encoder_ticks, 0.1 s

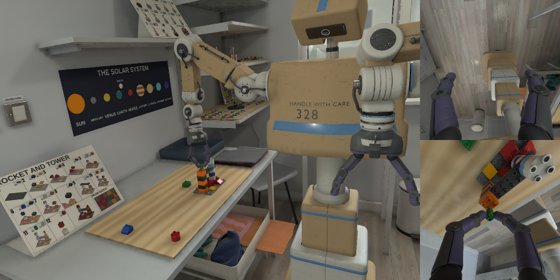R joints -3 130 -101 127 20 13 -51, 28 -529 151, 15 15 -98, -72 70 0, 11, tips 0 -14 146, 0 13 147. L joints 115 10 -101 91 -83 24 -100, 391 120 280, 0 0 -100, 0 -100 0, 126, tips 0 75 146, 0 -74 147. Torso joints 545. Base. Camera 1032 101 591, -84 -48 -27, -47 88 -10
2019,3525,894,3495,2275,2197,1464,11,0,-14,146,0,13,147,3354,2165,897,3084,1105,2316,910,126,0,75,146,0,-74,147,545,0,0,2048

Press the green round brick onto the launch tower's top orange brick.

2019,3515,901,3489,2271,2192,1468,0,0,-5,142,0,-1,141,3354,2164,897,3084,1105,2316,909,126,0,75,146,0,-74,147,545,0,0,2048
